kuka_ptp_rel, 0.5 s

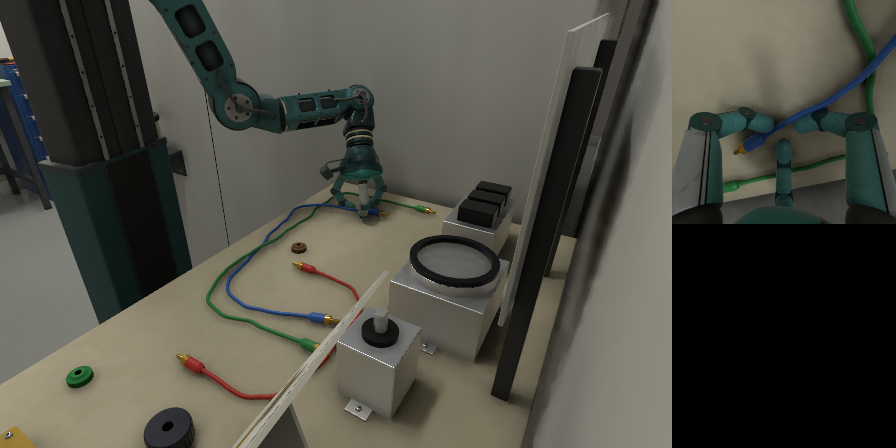R joints -46 14 78 -39 -102 -77, 382 214 -2, 2 0 -100, -48 88 -1, 26, tips 0 -22 136, 18 10 136, -18 11 136. Torso joints 841. Base. Camera 669 -585 429, -35 80 -48, 92 40 -1

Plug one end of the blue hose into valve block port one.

PTP_REL {A1 0.08, A2 0.24, A3 -0.65, A4 0.04, A5 0.35, A6 0.19}
GRIP(11.0)
SET_thumb({thumb_x 0.0, thumb_y 5.7, thumb_z -0.1})
SET_index({index_x -5.5, index_y -3.2, index_z -0.2})
SET_middle({middle_x 5.9, middle_y -3.4, middle_z -0.2})
